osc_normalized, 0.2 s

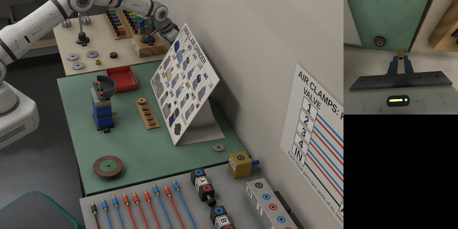R 842 -181 77, 42 -11 -90, 24 97 -1, 17. Base. Camera -528 -1378 1128, 59 52 -62, 67 -74 1

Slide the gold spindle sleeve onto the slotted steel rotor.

[-0.093, -0.016, 0.251, 0.003, 0.009, 0.069, 0.87, 0.000, 0.000, 0.000]
